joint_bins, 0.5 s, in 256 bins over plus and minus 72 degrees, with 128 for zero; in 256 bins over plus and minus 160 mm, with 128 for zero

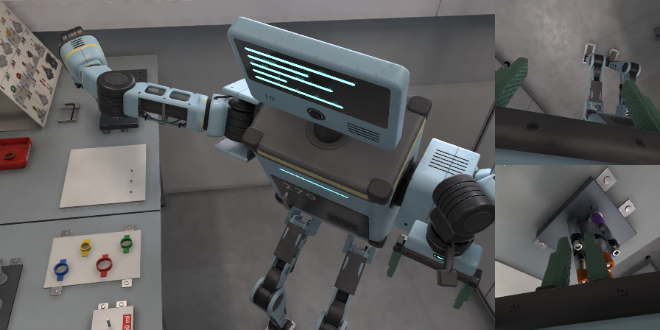R joints 134 60 79 58 72 96 140, 52 -806 87, -14 16 -98, -98 -18 11, 17. L joints 31 128 30 129 -43 85 -133, 319 292 244, 0 0 -100, 0 -100 0, 110. Torso joints 366. Base. Camera 909 260 951, -65 -38 -66, -53 85 3

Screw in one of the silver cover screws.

137 126 130 129 118 123 27 32 128 128 128 128 128 128 128 255 129 128 128 128
